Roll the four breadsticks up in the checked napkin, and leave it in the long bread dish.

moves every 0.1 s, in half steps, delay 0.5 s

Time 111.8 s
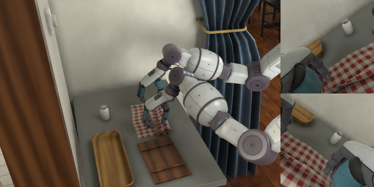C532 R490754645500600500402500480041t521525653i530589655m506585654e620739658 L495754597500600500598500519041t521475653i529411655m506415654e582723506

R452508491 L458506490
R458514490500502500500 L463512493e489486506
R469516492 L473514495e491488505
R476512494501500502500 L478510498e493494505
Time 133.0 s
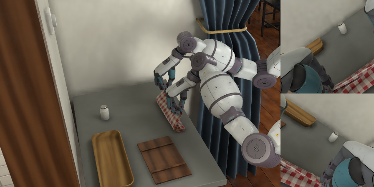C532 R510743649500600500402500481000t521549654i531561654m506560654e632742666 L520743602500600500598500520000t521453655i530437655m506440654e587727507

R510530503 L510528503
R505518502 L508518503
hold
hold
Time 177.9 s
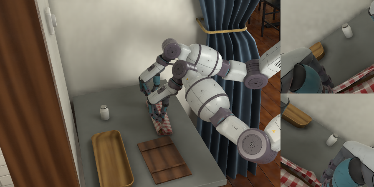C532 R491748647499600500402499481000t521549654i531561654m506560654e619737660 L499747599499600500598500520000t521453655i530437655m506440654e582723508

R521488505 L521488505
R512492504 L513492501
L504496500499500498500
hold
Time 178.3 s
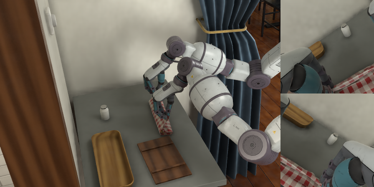C532 R496745648500600500402500481000t521549654i531561654m506560654e623739662 L505745600500600500598500520000t521453655i530437655m506440654e583723507

hold
hold
R500500500 L500500500
hold
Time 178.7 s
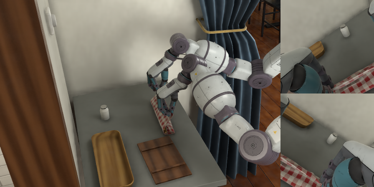C532 R500743649500600500402500481000t521549654i531561654m506560654e625739664 L509743601500600500598500520000t521453655i530437655m506440654e584724507

hold
hold
hold
hold
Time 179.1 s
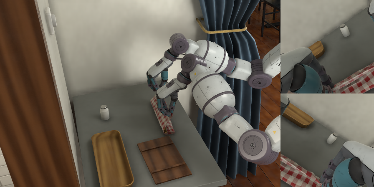C532 R500743649500600500402500481000t521549654i531561654m506560654e625739664 L509743601501600500598499520000t521453655i530437655m506440654e583724508

hold
hold
hold
hold
hold
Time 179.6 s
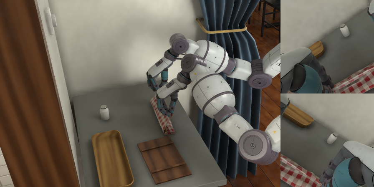C532 R500743649500600500402500481000t521549654i531561654m506560654e625739664 L509743601501600500598499520000t521453655i530437655m506440654e583724508

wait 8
R497502499
R489506498 L490508497
R479514495 L479516495
R470518494 L470522494
R463520493 L461524493
R456520491 L452522491e490488497
R449522489 L444522489e487486499
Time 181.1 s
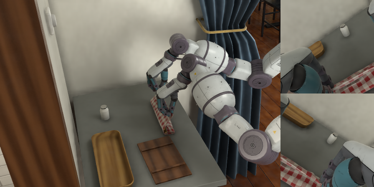C532 R499744648500600500402500481000t521549654i531561654m506560654e625739664 L508743601501600500598499520000t521453655i530437655m506440654e583724508

R446524488 L444524487e489488500
R449528489 L450528487
R455524494 L456524491
R463524493 L463524493
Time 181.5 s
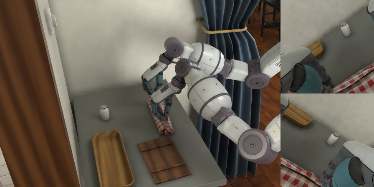C532 R492748647501600500402501481000t521549654i531561654m506560654e621738661 L501748600501600500598499520000t521453655i530437655m506440654e583723508

R467528493 L467526493
R467528493 L470526494
R472526494 L473526495
R476520494 L476524494
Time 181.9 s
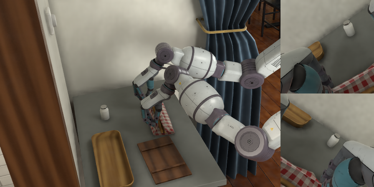C532 R481753645501600500402501481000t521549654i531561654m506560654e613735657 L490753597501600499598499520000t521453655i530437655m506440654e580720509

R486510497 L486514497
hold
hold
hold
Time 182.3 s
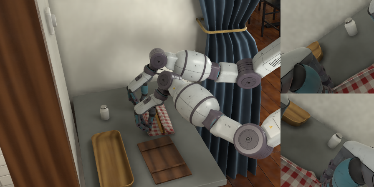C532 R474759643501600500402501481000t521549654i531561654m506560654e608732654 L482758595501600500598499520000t521453655i530437655m506440654e579719510

hold
hold
L499502498
R498502501 L499502498
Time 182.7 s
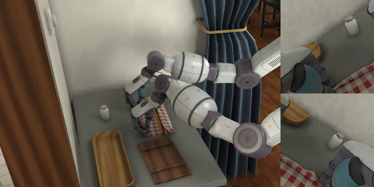C532 R471761642500600500402500481000t521549654i531561654m506560654e606731652 L480761595501600500598499520000t521453655i530437655m506440654e579719511

hold
hold
R500500500
hold
hold
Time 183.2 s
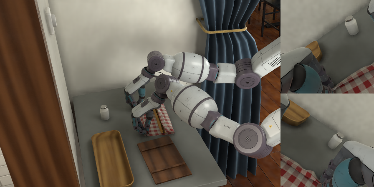C532 R471761643500600500402500481000t521549654i531561654m506560654e606731652 L480761595501600500598499520000t521453655i530437655m506440654e579719511

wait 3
R501498502t504525489i497488494m500497496 Lt503473489i498514494m500503497
R501496502t502504497i499505500m499510500 L500498500t501494496i499497499m499490500
R500494500t501488499i499516501m500516500 L500496500t501510498i500486500m499484500
R500494500t502484500i500518501m500514500 L500494500t501513499i501482500m500486500
R500492500t502481501i500520500m500515501 L500492500t501516500i501482499m500486500
R502486499500500496500t500492500i500508499m500508500 L503486501500500496500t500507501i500492500
R507482502503500490500t500498500i500501499m500505501 L510482503502500493500m500495501
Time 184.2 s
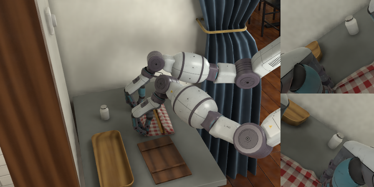C532 R471761643500600500402500481000t520549654i531561655m506560654e606731652 L480761595501600500598499520000t521453655i530437655m506440654e579719511

R519482504503500490500 L519482506503500490500t500499500
R531486503501500491500t500501500 L530488506501500491500i500501500e500500494
R536492504 L534494506500500496500e503504492
R530496506 L529498504
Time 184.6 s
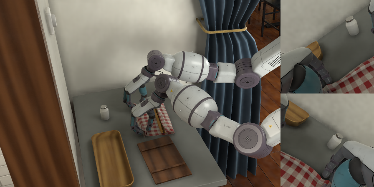C532 R471760643500600500402500481022t522536653i530580656m506577654e606731652 L480760595501600500598499520021t521464653i530420655m506424654e579719511

R519502504 L516500503
L505502502
R498500501
hold
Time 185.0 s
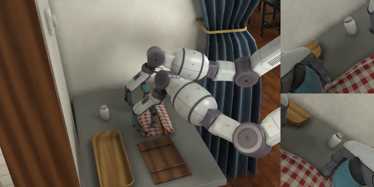C532 R475756643507600501402507481027t522534653i530581655m506582655e606730654 L484757596507600501598493520026t522465653i530418655m506419655e579718511

R503500501t500501500i500498500m500498500 Lt500499500i500502500m500502500
R509504501501500502500t500504500i500495500m500494500 L503502503501500502500t500496500i500505500m500506500
R511510502500498504500 L506506504500502504500i500505500
R511516502500498504500t500504500i500495500m500494499 L508512503t500496500i500505500m500505500
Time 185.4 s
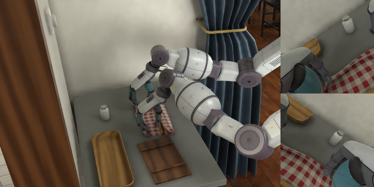C532 R480756644507600501402507481027t522534653i530581655m506582655e609732655 L488756596507600501598493520026t521465653i530418655m506419655e580720510

R508518503499500503500t500504500 L506514504499500503500t500496500i500504500
R503518501m500498500 L503516503t500499499i500502499m500501499
R500520500t500503499i500497499m500498500 L501518502t500493498i500505498m500504498
R500514500t499500500i500499500m500500501 L500512500t500499500i500501500m500500499
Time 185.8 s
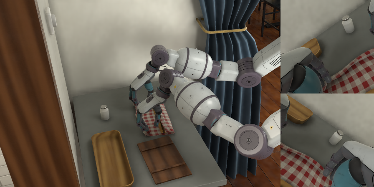C532 R480756644507600502402507481024t522535653i530580655m506580655e610732656 L488757597507600502598493520023t522464653i530420655m506421655e580720510

Rt500501500i500499500m500499500 Lt500498500i500502500m500501500
Rt500505499i500497499m500499499 Lt500494499i500504499m500502500
Rt500501500i500501500m500501499 Lt501488496i500508497m500504499
Rm500501500 Lt500502501i500497501m500498501
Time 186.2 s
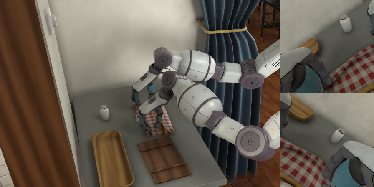C532 R482760645504600501402505480014t522540653i530575655m506574654e613735656 L489759598504600501598495519013t522460653i530426655m506426655e581722510

Lm500497501
Lt499508503
hold
hold
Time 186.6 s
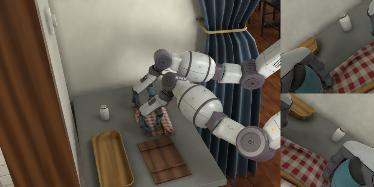C532 R482761645505600501402505480010t522542653i530573654m506573654e613735656 L489761598504600501598495520008t522456652i530429654m506427654e582722510

Rt500497500i500502500m500503500 Lt500502500i500499500m500498500
R502502499t500493500i500506500m500506500 L500504500t500505500i500495500m500495500
R502504499t500490500i500509500m500509500 L502508499t500508500i500492500m500492500
R503506501t500489500i500511500m500511500 L504508500t500510500i500489500m500490500
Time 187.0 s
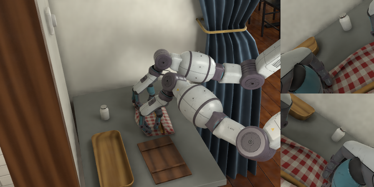C532 R482761645505600501402505480011t522542653i530574654m506574654e613735656 L489761598504600501598495520011t521458653i530426655m506426654e582722510

R503506501t500488500i500515500m500511500 L507504502t500509500i500489500m500491500
R503504501t500488500i500516500m500511500 L507504502t500507500i500490500
R503504501500500500500t500492501i500515501m500510501 L504504500i500492500m500496500
Rt500496501i500511501m500508501 L503504501i500494501m500497501
R503504501 L503504501
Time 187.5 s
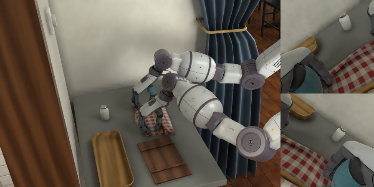C532 R482762645504600501402505480022t521537653i530578654m506580654e614735656 L490762598504600501598495520020t521462653i530422654m506422654e582722510

R503504501t500501500m500503500 L504504500m500498501
Ri500502500 L504504500i500498501
R502504499i500500501m500499500 L504504500i500499500m500499500
R503502501i500499501 L503504501i500501500
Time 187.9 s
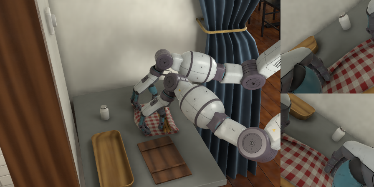C532 R483762645504600501402504480048t521524653i530593654m506592654e614736656 L491762598504600501598496520038t521471653i530412654m506413654e583723510

Ri500498500m500498500 Li500502500
R500504500i500496500m500497500 Li500503500m500501500
Ri500496500 Li500503500
Ri500496500 Li500504500
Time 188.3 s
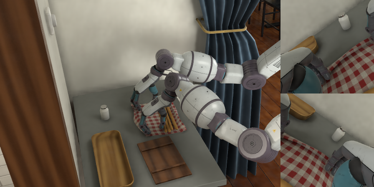C532 R484761645504600501402504480054t521523653i530598654m506597654e615736656 L492762598504600501598496520041t521472653i530409655m506411655e583724509

Ri500496500 Lm500501500
Li500503500
Ri501497500
Ri501498499
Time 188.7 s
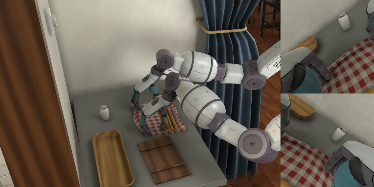C532 R484761645504600501402504480052t521524653i530597655m506595654e615736657 L492762598504600501598496520042t521472653i530409655m506411655e583724509

hold
hold
hold
Ri499500500
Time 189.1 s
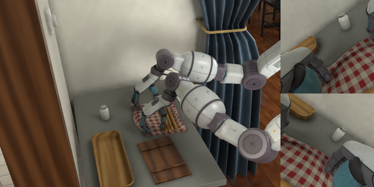C532 R484761645504600501402504480049t521524653i530592655m506593654e615736657 L492762598504600501598496520039t521472653i530413655m506412655e583724509

R498502501i499501500 L498502501
R493502498i499501501 L496502500i500500499
R486504497 L489502498
R480504497i500502501 L481502496
R473504495 L475504497i500499500
R468504495 L473504495i500499501
R467504493i500504500 L472504494
R469504492 L472504494
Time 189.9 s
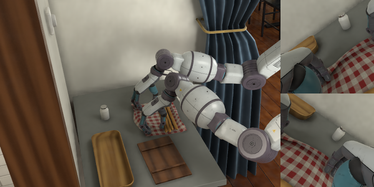C532 R484761645504600501402504480048t521524653i530591654m506592654e615736656 L492762598504600501598496520038t521472653i530414655m506412655e583724510

R472504494i501504500 L474506495m500499500
R473504495 L477506496i500497500
R480504497 L481504496
R486504497 L486504497i500496501m500499500
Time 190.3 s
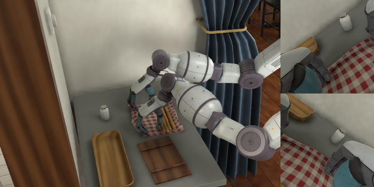C532 R478761644504600501402504480048t521524653i529591655m506593654e610733655 L487762597504600501598495520038t521472653i530413654m506413654e582722511

R491504499
Ri500502501
hold
hold
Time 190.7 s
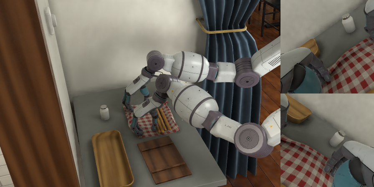C532 R472761643504600501402504480049t521524653i530593654m506593654e605730652 L482762596504600501598496519038t521472653i530414654m506413654e580720512

hold
R498504501t500501500i499500500 L498502501i501497500
R498492501t500504500i500495500m500496500 L497492499
R498478501i500497500m500499500 L497478499
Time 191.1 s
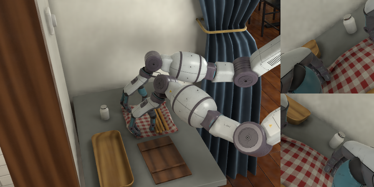C532 R470761642504600501402504480049t521524653i530593655m506593654e604728652 L481762596504600501598496520039t521472653i530412655m506412654e579719513

R501464502t501512498i500491498m500496499 L502464499i500501500
R510460503t502520495i500487497m500493498 L511460502i499502500
R533470507t500499500i500499500m500497500 L531472508
R556482511499500503500t499493501m500500501 L552482514499500503500
R574494515 L570492516i500501500e517524483
R586496517499500503500 L578494515499500503500
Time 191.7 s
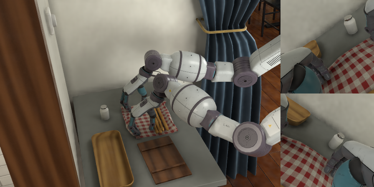C532 R470759642504600501402504480043t521526653i530590655m506590654e603728652 L480760595504600501598496520041t521472653i531410655m506412654e579719512

R587498516499500503500 L580496514499500503500
R583502516 L583502516499500503500
R575508517498500501500 L575508517
R564514516 L563514515e518518497
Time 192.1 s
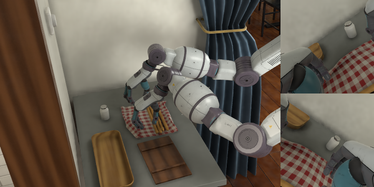C532 R476753643503600501402503480033t522533652i530585654m506587654e608731655 L486753597503600501598497520040t521472653i530412655m506412654e580720511

R549516511 L549514511
R534512506 L534512506
R518510502 L518510502
hold
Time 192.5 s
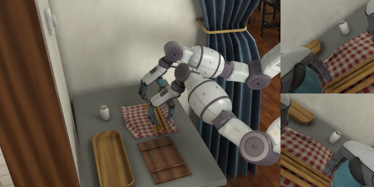C532 R495752647500600501402500480039t521528653i530587655m506588654e624740662 L504752600500600501598500520039t521472653i530412655m506412654e585726508

R500500500
hold
hold
hold
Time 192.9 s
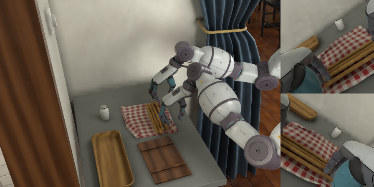C532 R506754650499600500402499481039t521528653i530587655m506588654e635744665 L515754603500600500598500520039t521472653i530412655m506412654e589730507

hold
L501500502
hold
hold
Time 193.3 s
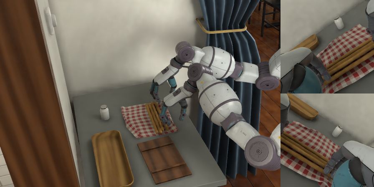C532 R507755650500600500402500480039t521528653i530587655m506588654e635744665 L515755603500600500598500520039t521472653i530412655m506412654e590731507

hold
R485500495t500496501i500504500m500504500 L485500495t500503500i500496500m500497500
R469500492t500493501i500508500m500507500 L470498490t500507500i500493500m500493500
R458498490t500490500i500510500m500510500 L459498488t500510500i500490500m500490500
R456500491t500489500i500511500m500511500 L457500488t500511500i500489500m500489500
R454500492t500491500 L459500488t500509500
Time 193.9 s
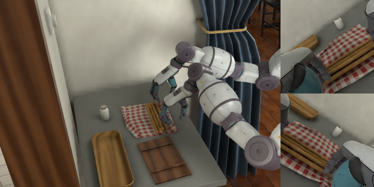C532 R507755650500600500402500480039t521528653i530587655m506588654e635744665 L516755603500600500598499520039t521472653i530412655m506412654e590730507

R456502491 L462500489499500503500
R467506491 L470506490
R476512494 L481514494e494494496
R487520499 L489520498
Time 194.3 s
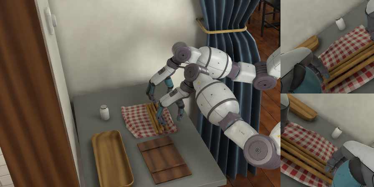C532 R501755648500600500402500480052t521522654i530594655m506594655e630742663 L510754601501600500598499520051t521478653i530406655m506405654e588729507

R494520500 L493520498
R498522501 L497524499
R499520498 L497520499
R490512497 L490512497
